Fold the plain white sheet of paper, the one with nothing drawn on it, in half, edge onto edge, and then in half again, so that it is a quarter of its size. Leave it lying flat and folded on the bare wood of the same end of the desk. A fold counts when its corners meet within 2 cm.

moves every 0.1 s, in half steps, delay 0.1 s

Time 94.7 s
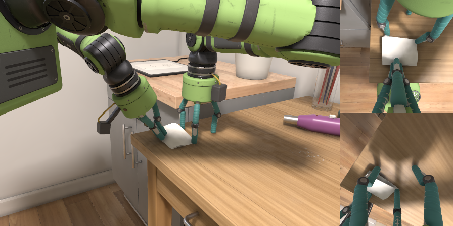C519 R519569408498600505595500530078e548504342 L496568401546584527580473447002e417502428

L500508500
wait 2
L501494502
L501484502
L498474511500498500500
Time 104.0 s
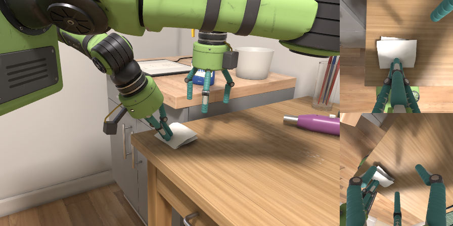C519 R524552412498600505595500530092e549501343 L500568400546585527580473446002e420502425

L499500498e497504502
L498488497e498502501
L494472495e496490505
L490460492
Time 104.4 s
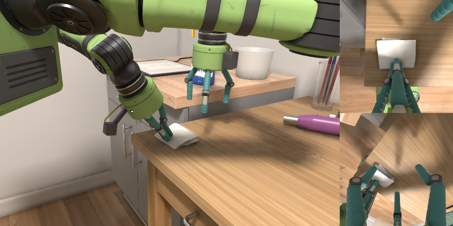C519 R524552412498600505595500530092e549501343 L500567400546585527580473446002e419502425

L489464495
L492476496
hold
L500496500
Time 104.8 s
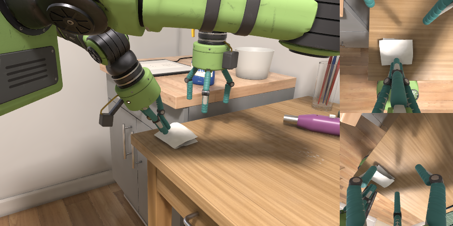C519 R524552412498600505595500530092e549501343 L498562399546585527580474446002e419499426

hold
hold
hold
L466482504500500500516
L431466507500500500531
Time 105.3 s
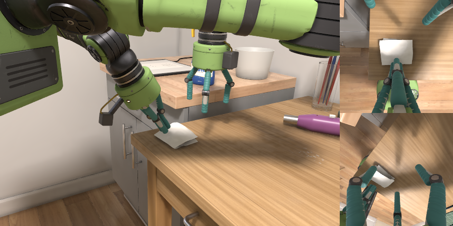C519 R524552412498600505595500530092e549501343 L498562399546585527580474447002e419499426

L400454514
R494500499499502498488 L386452519500500500524
R471504496500506497500 L381458525
R445508495500512497479 L380462531500500500521
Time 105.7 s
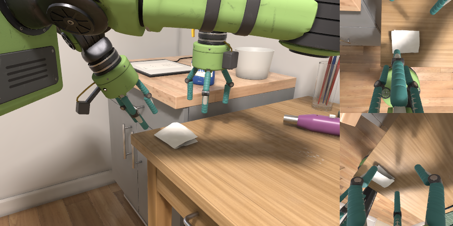C519 R524552412498600505595500530083e549501343 L485556401546585527580473446049e411495433

R423514491500516497500 L377470537
R413520491500518497486 L379474541501500502512
R410528490500520497500 L396482536
R413534491500520497486 L419488530
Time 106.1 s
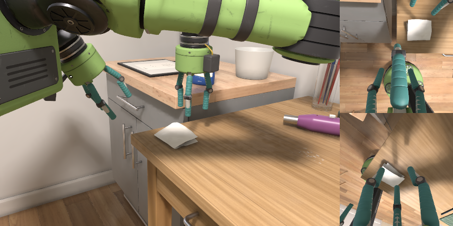C519 R513554410500600505597498522057e548503347 L467551406547584527580473446072e395491440

R414538489500520497500 L449494518
R418540491500520497492e482544554
R428536492500516497500
R445530495500514497500
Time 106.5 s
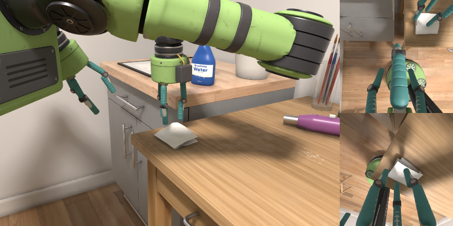C519 R500559409503600505599496512040e546510354 L458549409546585527580473446072e384489443

R465532495
R482536498
R492538499
R497534500500500503500 L500500500
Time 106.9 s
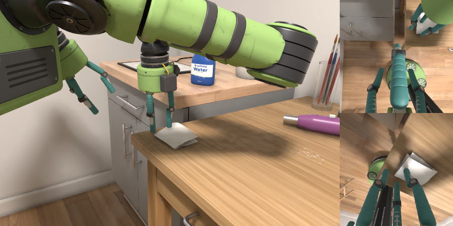C519 R495565408504600505600495507040e544515359 L458549409546585527580474446072e384489443

R500524500
hold
hold
hold
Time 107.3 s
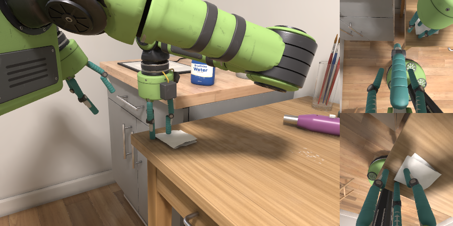C519 R495568408503600505600496507040e544516358 L458549409546585527580474446072e384489443

hold
R500502500500500500496
hold
hold
hold
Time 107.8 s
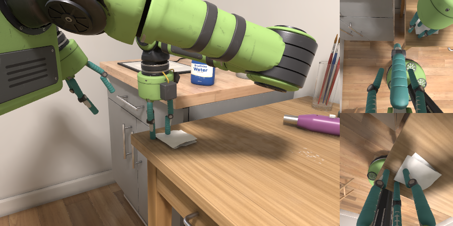C519 R495568408503600505600496507036e544516358 L458549409546585527580474446072e384489443

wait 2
R501502502499500506500
R501502502499500508500
R501502502499500508500
R501500502499500506500
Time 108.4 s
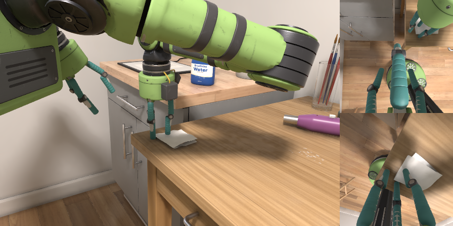C519 R495568408501600504600499507036e544516358 L458549409546585527580474446072e384489443

hold
hold
hold
R500500500500500500496
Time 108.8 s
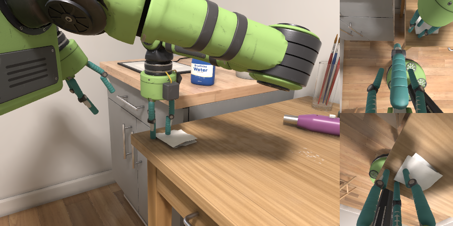C519 R495568409499600504600501507036e544515357 L458549409546585527580474446072e384489443

hold
hold
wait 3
R500502500501500502500
R500504500502500503500
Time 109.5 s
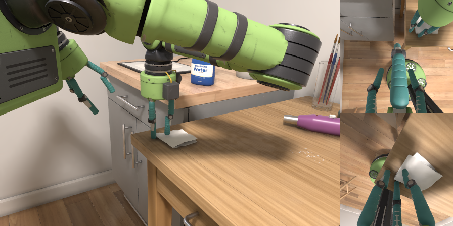C519 R495568408499600504600501507032e544515357 L458549409546585527580474446072e384489443

R499504498
hold
hold
hold
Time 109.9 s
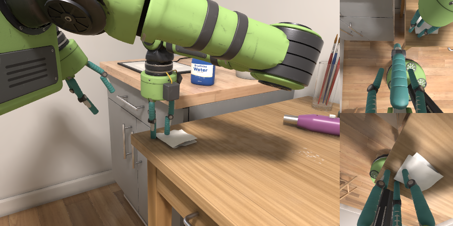C519 R495568408498600505600501507032e545515356 L458549409546585527580474446072e384489443

R497504500500500503496
hold
hold
R499504498
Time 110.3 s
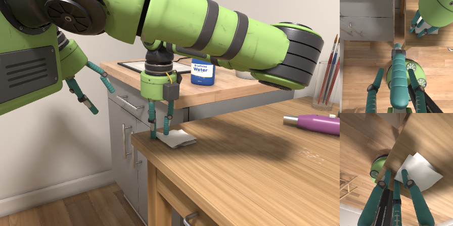C519 R495568408498600505600502507029e545515356 L458549409546585527580474446072e384489443

hold
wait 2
R496504498500500500496
hold
hold
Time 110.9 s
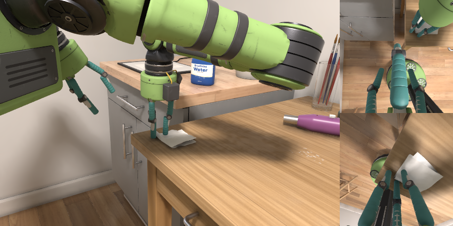C519 R494568408498600505600502507026e545515356 L458549409546585527580474446072e384489443

hold
hold
R500502500498500501508
R500500500498500501512
R500490500
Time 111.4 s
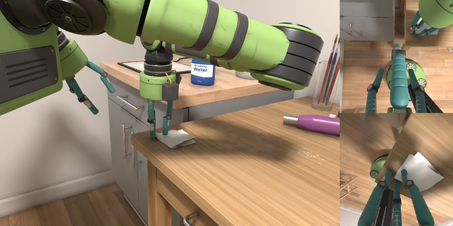C519 R494568408498600505600502507037e545515356 L458549409546585527580474446072e384489443

R503478500500500500513
R510458503
R520440503500500500518
R546430509
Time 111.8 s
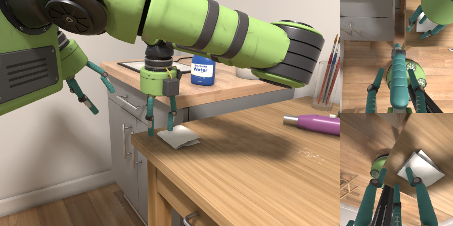C519 R495563408498600505600502507060e545513356 L458549409546585527580474446072e384489443

R572430513500500500517
R598440517
R609452516500500500509
R604468515
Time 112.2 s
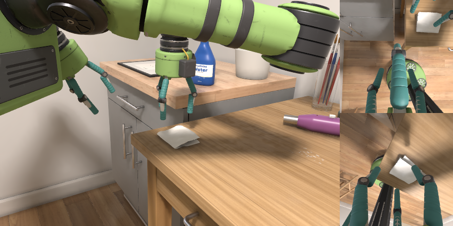C519 R507554411498600505600502507083e548506351 L458549409546585527580474446072e384489443

R586480511500500500500
R556490507
R531496503
hold
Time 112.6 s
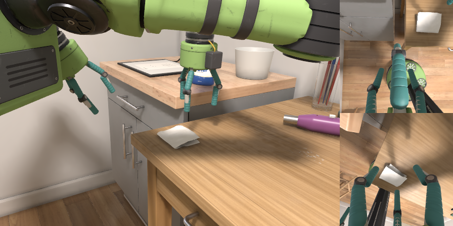C519 R518551412497600505600502507084e549502346 L458549409546585527580474446072e384489443

hold
hold
hold
hold
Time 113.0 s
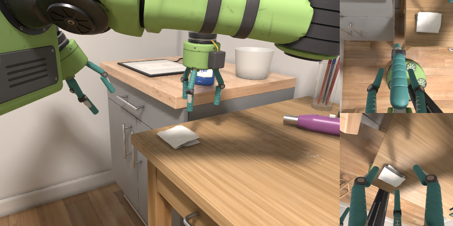C519 R519551412498600505600502507084e549502346 L458549409546585527580474446072e384489443

hold
hold
hold
hold
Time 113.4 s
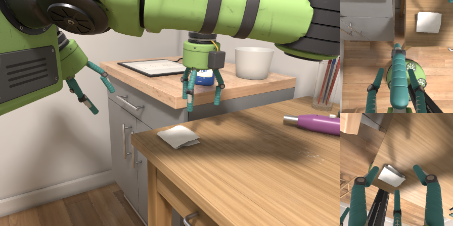C519 R519551412498600505600502507084e549502346 L458549409546585527580474446072e384489443

done
